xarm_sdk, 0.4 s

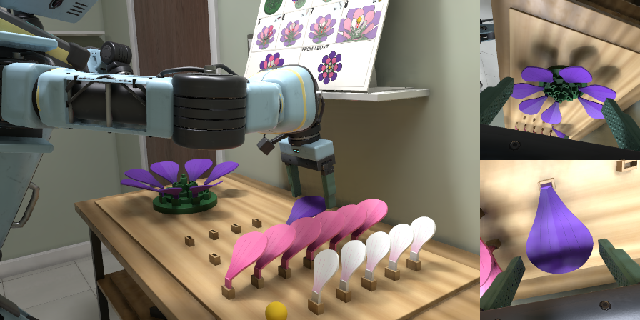R 574 -374 90, 17 0 -99, 0 100 0, 92. L 401 203 225, 2 -44 -90, 100 8 -2, 110. Base. Camera 4 -1014 351, 52 83 -21, 84 -53 -4
right.set_servo_cartesian([573.7, -374.3, 90.1, 179.9, 9.8, -179.8])
right.set_gripper_position(712)
left.set_servo_cartesian([400.7, 203.0, 224.9, -178.9, 26.3, 95.2])
left.set_gripper_position(850)
base.move(0.0, 0.0, 0.0)

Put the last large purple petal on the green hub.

right.set_servo_cartesian([572.5, -373.8, 75.9, 179.9, 9.9, -180.0])
left.set_servo_cartesian([400.7, 203.0, 225.1, -178.9, 26.3, 95.2])
base.move(-0.1, -0.1, 0.0)
